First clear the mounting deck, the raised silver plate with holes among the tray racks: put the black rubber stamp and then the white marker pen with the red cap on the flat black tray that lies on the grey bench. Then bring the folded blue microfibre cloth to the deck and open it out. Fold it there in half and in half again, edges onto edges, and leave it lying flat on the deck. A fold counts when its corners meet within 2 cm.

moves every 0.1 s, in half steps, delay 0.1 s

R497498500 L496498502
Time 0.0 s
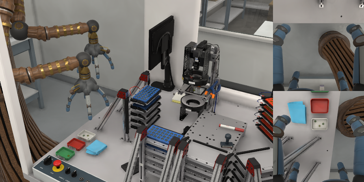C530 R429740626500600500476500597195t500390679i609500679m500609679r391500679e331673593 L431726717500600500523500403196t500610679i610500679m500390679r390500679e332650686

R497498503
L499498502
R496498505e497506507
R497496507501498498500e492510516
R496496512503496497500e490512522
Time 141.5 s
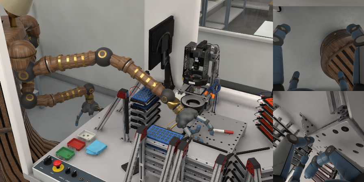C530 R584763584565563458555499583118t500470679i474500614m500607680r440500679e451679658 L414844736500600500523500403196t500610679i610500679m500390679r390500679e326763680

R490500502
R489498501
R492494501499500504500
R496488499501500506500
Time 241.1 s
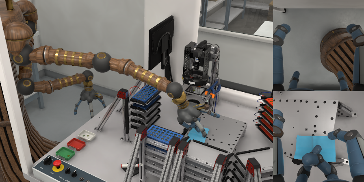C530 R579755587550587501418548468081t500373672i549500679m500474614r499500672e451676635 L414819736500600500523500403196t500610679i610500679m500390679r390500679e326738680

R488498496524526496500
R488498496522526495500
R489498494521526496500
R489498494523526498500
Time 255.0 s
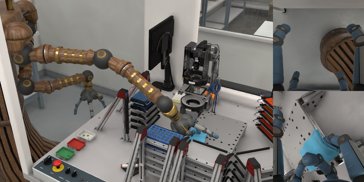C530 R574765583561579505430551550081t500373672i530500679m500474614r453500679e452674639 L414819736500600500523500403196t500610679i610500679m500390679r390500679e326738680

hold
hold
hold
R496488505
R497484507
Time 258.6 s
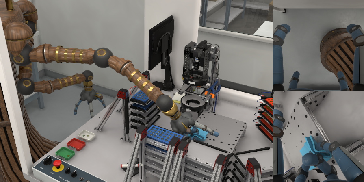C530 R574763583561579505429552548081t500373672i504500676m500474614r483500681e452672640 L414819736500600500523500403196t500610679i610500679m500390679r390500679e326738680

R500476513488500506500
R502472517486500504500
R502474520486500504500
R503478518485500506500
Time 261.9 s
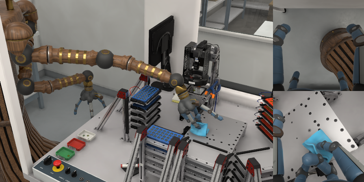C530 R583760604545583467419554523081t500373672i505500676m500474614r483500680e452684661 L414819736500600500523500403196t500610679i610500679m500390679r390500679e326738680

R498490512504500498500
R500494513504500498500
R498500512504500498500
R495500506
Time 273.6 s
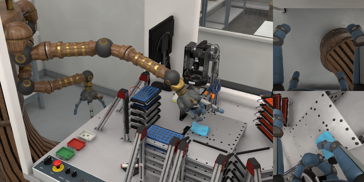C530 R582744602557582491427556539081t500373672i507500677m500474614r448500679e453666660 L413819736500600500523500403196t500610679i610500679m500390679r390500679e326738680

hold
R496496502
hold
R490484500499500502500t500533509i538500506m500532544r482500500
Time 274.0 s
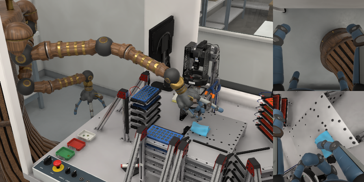C530 R582743602556582490426555539081t500373672i507500677m500474614r448500679e452664661 L414819736500600500523500403196t500610679i610500679m500390679r390500679e326738680

R477468494501498506500t500553508i561500503m500589565
R463448488505498509500i553500500m500590554
R453436482506498512500i532500497m500563522
R446432477504498514500t500509498m500528503
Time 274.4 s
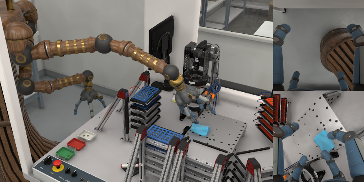C530 R578737601553584492424552539101t500421681i556500681m500542676r432500679e452659661 L414819736500600500523500403196t500610679i610500679m500390679r390500679e326738680

R442436473504498514500
R437442472506498512500e491452482
R436448471506498512500
R440454472504498511500
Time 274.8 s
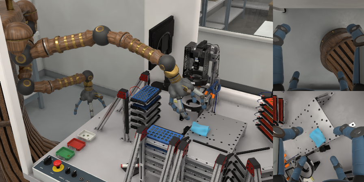C530 R565724595545589495419543539119t500430679i569500679m500569679r430500679e450647661 L414819736500600500523500403196t500610679i610500679m500390679r390500679e326738680

R454464478502500510500
R472476487
R485490496500500503500
hold
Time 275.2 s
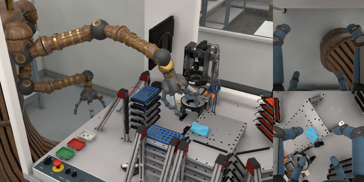C530 R556717590540592498416538540120t500430679i569500679m500569679r430500679e448640660 L413819736500600500523500403196t500610679i610500679m500390679r390500679e326738680

hold
hold
hold
R499498502
hold
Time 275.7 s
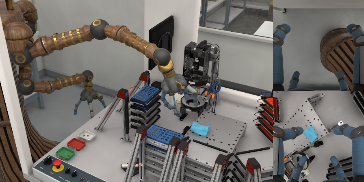C530 R555717590539592498416537540120t500430679i569500679m500569679r430500679e448640660 L414819736500600500523500403196t500610679i610500679m500390679r390500679e326738680

hold
hold
hold
hold
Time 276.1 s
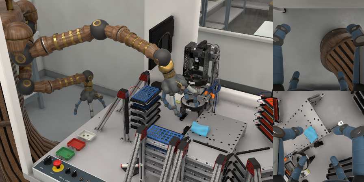C530 R556717590539592498416537540120t500430679i569500679m500569679r430500679e448640659 L414819736500600500523500403196t500610679i610500679m500390679r390500679e326738680

hold
hold
hold
hold
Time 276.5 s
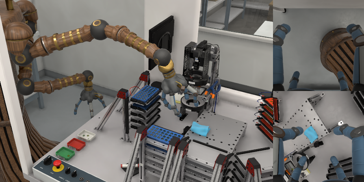C530 R556717590539592498416537540120t500430679i569500679m500569679r430500679e448640659 L414819736500600500523500403196t500610679i610500679m500390679r390500679e326738680

done
